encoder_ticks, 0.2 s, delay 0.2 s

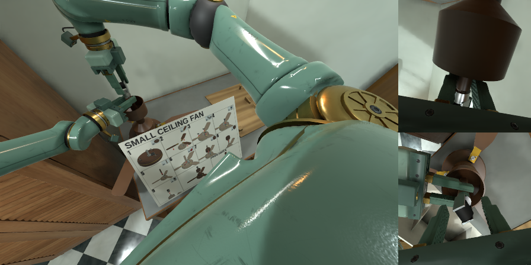R joints 104 23 -90 69 136 -119 38, 568 -152 1119, 0 0 -100, 75 -66 0, 52. L joints 97 6 -124 76 -82 -29 16, 568 -152 1061, 34 -93 -14, 94 35 0, 22. Torso joints 367. Base. Head -46 54. Camera 106 -52 1393, 41 -42 -81, -72 -70 0
3236,2313,1027,2837,3599,695,2480,52,3156,2121,634,2909,1119,1722,2229,22,367,0,0,2048,1526,2668

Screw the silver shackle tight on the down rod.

3283,2304,1022,2811,3659,649,2494,52,3151,2121,631,2909,1119,1723,2228,56,366,0,0,2048,1527,2667
